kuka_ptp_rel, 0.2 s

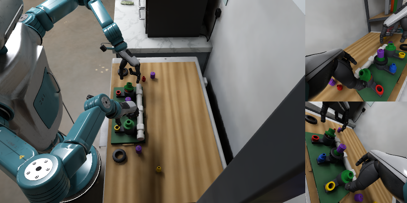R joints 116 42 -112 123 -120 52 -116, 479 -98 122, 2 1 -100, 86 51 2, 45, tips 15 6 125, 15 89 126, 6 44 74. L joints 113 55 -113 119 74 -34 60, 485 122 129, -12 -39 -91, -94 35 -3, 43, tips 16 -7 124, 16 -87 126, 6 -44 74. Torso joints 278. Base. Camera 526 -589 900, 6 60 -80, 100 -6 3

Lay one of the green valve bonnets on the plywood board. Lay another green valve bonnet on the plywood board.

R: PTP_REL {A1 -0.23, A2 0.00, A3 -0.07, A4 -0.07, A5 -0.28, A6 -0.10, A7 0.06}
R: GRIP(30.7)
R: SET_thumb({thumb_x 0.0, thumb_y 6.5, thumb_z -0.1})
R: SET_index({index_x 0.0, index_y -6.5, index_z -0.1})
L: PTP_REL {A1 -0.38, A2 -0.25, A3 0.03, A4 -0.08, A5 -0.64, A6 0.12, A7 0.50}
L: GRIP(27.1)
L: SET_thumb({thumb_x 0.0, thumb_y -8.0, thumb_z -0.1})
L: SET_index({index_x 0.0, index_y 6.6, index_z -0.1})
